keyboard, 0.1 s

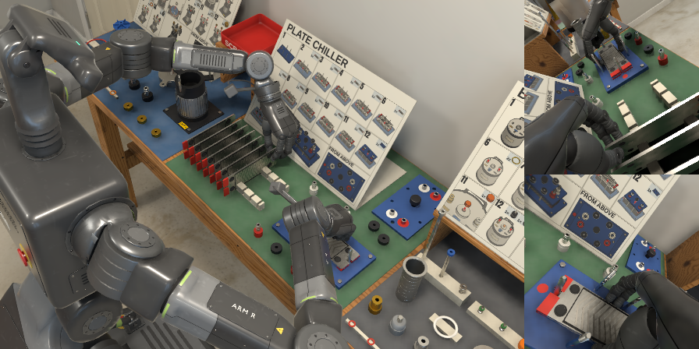R 145 1072 770, -4 100 7, 76 -1 65, 57, tips 15 9 125, 24 81 125, 7 81 126, -10 43 56, -22 42 51. L 29 1050 1012, -11 99 -9, -64 0 77, 5, tips 15 -36 125, 24 -58 125, 6 -56 126, -10 -40 66, -21 -39 59. Base. Camera 1103, 0 75 67, 100 0 0

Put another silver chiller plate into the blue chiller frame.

R> r7 z3 thumb 0 -1 0 index 0 2 0 middle 0 2 0 L> a1 x4 thumb 0 2 0 index 0 1 0 middle 0 1 0
